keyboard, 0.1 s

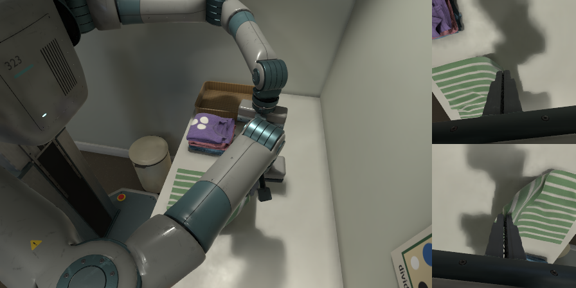R 87 596 368, 1 98 19, -100 0 9, 3. L 117 595 510, -5 99 -10, 95 2 -30, 2. Base. Camera 772, -1 74 67, 100 1 0

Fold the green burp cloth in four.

R> d12 f14 s3 e1 x1 L> d13 f14 s2 q1 x2
